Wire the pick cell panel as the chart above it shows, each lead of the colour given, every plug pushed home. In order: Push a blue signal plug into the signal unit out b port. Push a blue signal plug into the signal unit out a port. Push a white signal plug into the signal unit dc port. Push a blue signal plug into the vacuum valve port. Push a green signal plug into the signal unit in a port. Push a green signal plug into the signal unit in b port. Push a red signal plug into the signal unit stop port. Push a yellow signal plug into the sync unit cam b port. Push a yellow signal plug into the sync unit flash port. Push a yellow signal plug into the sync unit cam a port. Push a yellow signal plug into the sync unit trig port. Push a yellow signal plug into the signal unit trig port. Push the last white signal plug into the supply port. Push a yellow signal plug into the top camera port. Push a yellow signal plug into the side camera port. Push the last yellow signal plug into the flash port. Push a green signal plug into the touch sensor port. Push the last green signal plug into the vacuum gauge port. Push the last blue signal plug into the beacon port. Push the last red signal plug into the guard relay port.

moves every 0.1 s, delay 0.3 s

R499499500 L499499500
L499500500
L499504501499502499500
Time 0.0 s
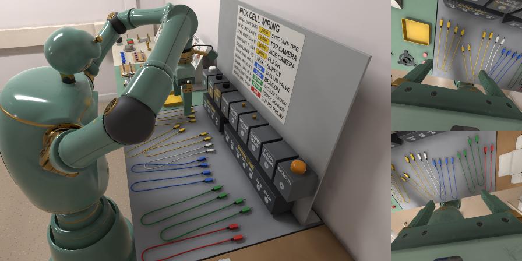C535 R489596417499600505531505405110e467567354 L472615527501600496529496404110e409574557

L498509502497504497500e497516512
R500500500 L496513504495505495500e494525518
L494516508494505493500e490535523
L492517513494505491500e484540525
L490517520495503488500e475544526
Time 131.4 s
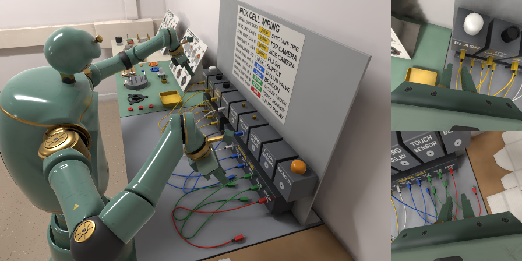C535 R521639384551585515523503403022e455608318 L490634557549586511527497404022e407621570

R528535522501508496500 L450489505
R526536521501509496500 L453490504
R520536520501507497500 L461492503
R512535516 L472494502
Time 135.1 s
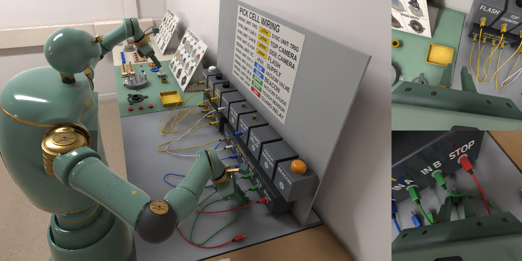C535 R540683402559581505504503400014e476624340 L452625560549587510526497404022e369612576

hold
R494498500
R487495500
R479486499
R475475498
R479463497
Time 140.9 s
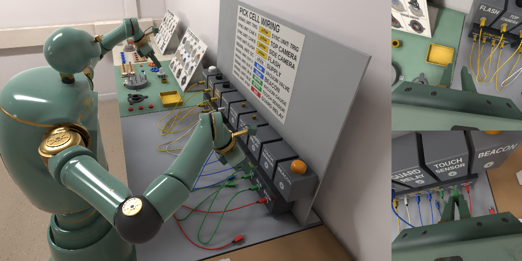C535 R541643400554581522533503406011e471610332 L452625560549587510527497404022e369612576

R500499500
hold
hold
hold
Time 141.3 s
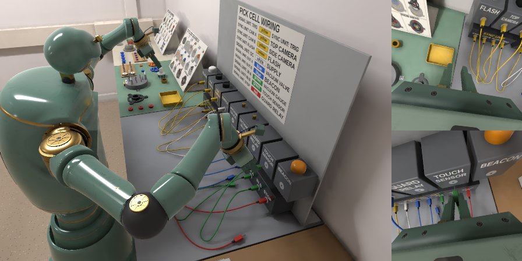C535 R545644401554581523534504406011e473611334 L452625560549587510526497404022e369612576

R502499500
R504498501
R506499502
R508499502
R510499502
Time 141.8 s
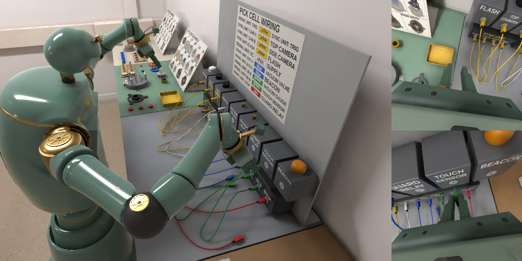C535 R546644401554581523534504406011e473611335 L452625560549587510526497404022e369612576

R512499503
R511499502
R509499502
R503499500
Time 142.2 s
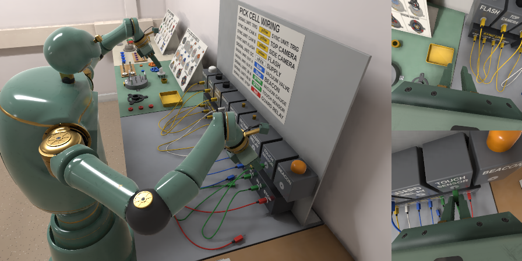C535 R548644402554581523534504406011e475611336 L452625560549587510526497404022e369612576

R499499498
R498499498
hold
hold
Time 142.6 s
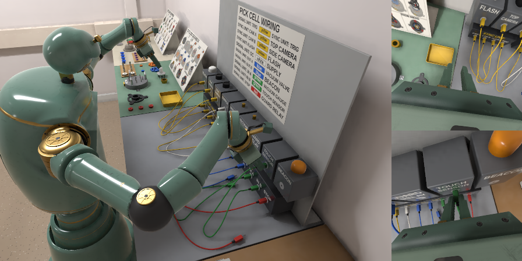C535 R550644403553582522534504406011e476611338 L452625560549587510526497404022e369612576

R499499499500500500514
R499499499500500500510
hold
hold
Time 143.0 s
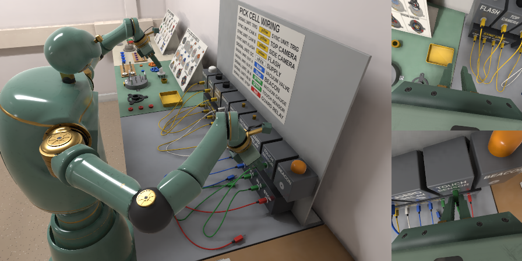C535 R550644403554581523534504406020e475611337 L452625560549587510527497404022e369612576

R498497499
R495491498
R488485501
R477482506
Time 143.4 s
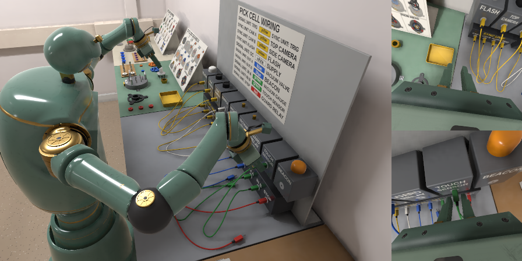C535 R550644402554581523534504406021e475611337 L452625560549587510526497404022e369612576

R467487515
R461497525e501492502
R464514529499501500500e506497508
R473530527499502501500e509504512
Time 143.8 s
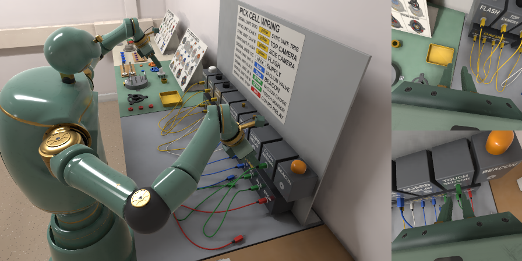C535 R543638404554581523534504406021e474609335 L452625560549587510526497404022e369612576

R484544520500503502500e509512512
R495550512500503503500
R502552507499504503500
R505548505500504502500
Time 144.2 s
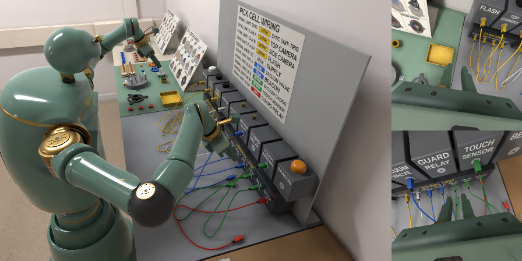C535 R529648416554581520531503405021e477610339 L452625560549587510527497404022e369612576

R504539504500503501500
R502527502
R501516501500501501500
hold
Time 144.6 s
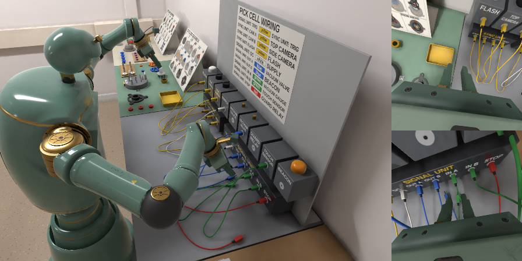C535 R531669418553583517526503403021e479618344 L452625560549587510526497404022e369612576

hold
R500499500
hold
R499500501500501500478
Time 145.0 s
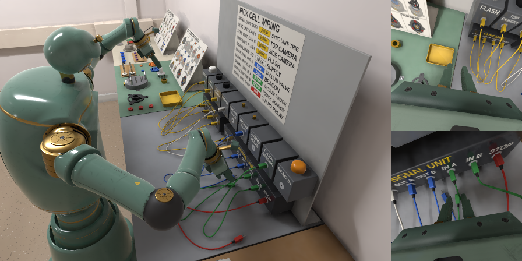C535 R531673419552584516525504403021e480620345 L452625560549587510526497404022e369612576

R496500502500503501500
R494501503500505502500
R492503504499508503500
R494508505499508503500
R499515504500505502500
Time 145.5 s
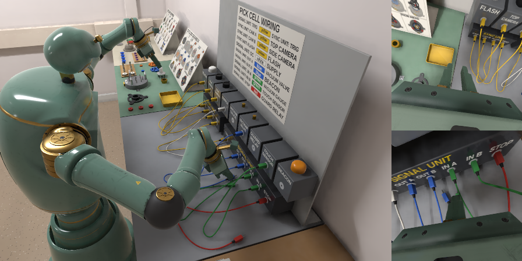C535 R530673419552584515522504402000e480620346 L452625560549587510526497404022e369612576

R502516500500502501500
R503511495
R502504495500500500526
R501501497
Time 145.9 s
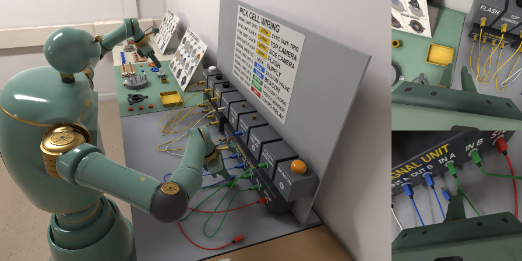C535 R529678421550586510513504401000e482621350 L452625560549587510527497404022e369612576

R500500499
hold
R500501500
R502503500
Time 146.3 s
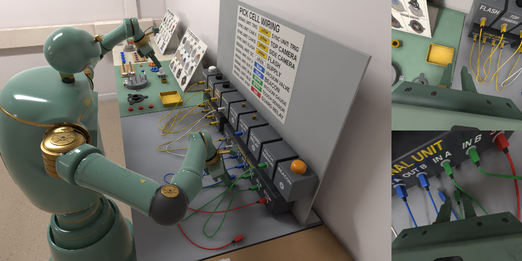C535 R530680419550586510513504401026e482623349 L452625560549587510526497404022e369612576

R504505500
R505506500
R505506500
R502504500
hold
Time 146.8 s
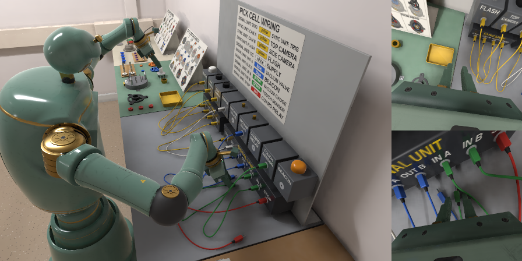C535 R530681419549586510512504401026e482623350 L452625560549587510526497404022e369612576

R500500499
R500500499500500500474
hold
hold
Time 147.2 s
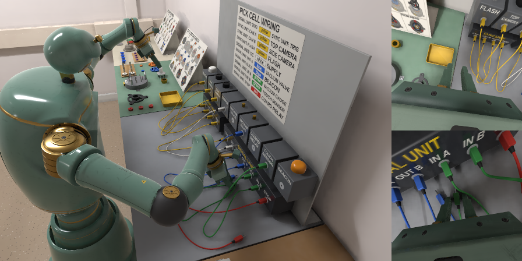C535 R532683419549586510512504401026e482625350 L452625560549587510526497404022e369612576

hold
hold
hold
R493498499
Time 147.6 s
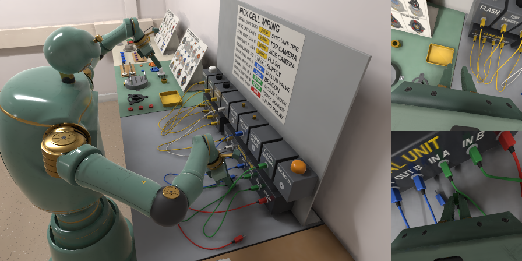C535 R532683419549586510512504401012e482625350 L452625560549587510526497404022e369612576

R486494499
R480483498
R477471497e498482492
R482458498e499475494
R489449500e500472497
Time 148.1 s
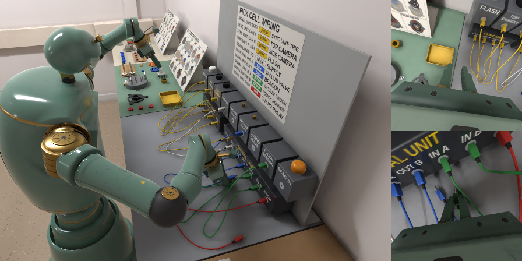C535 R528682419550586510513504401012e481624349 L452625560549587510526497404022e369612576

R494445502e501470501
R497444505
R498446513
R497451522500499500500
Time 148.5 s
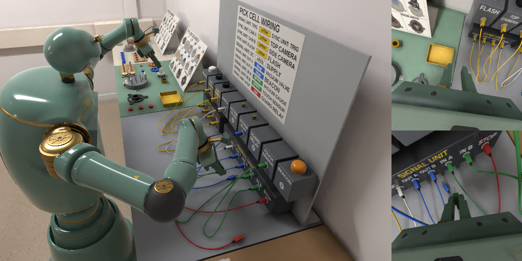C535 R521660419550586510513504401012e481612346 L452625560549587510526497404022e369612576

R496466536500496500500
R495481548500492500500
R495493555500490500500
R496499557500490499500
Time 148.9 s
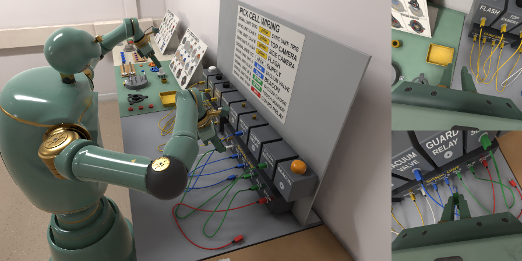C535 R520642425549586510514504401012e482602351 L452625560549587510527497404022e369612576

R497504556501490499500
R499506553501491500500
R509508542501494500500
R518510530
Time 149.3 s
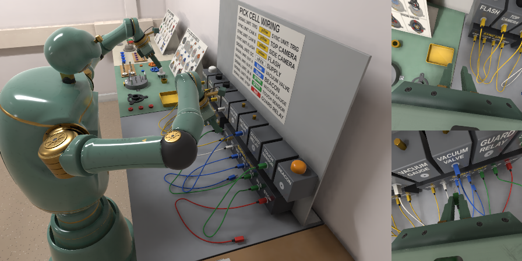C535 R519640449548587516527503404012e487598369 L452625560549587511527497404022e369612576

R520507517
R516503508
R509500503
hold
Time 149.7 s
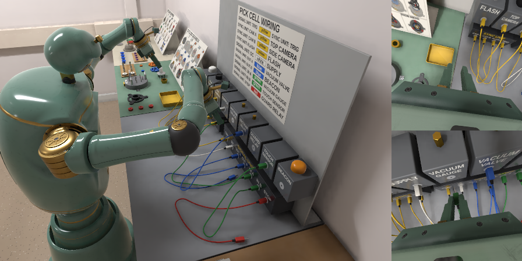C535 R524644466546587519533504406012e489603387 L452625560549587510527497404022e369612576

hold
hold
R503500500
R506501500
R507500501
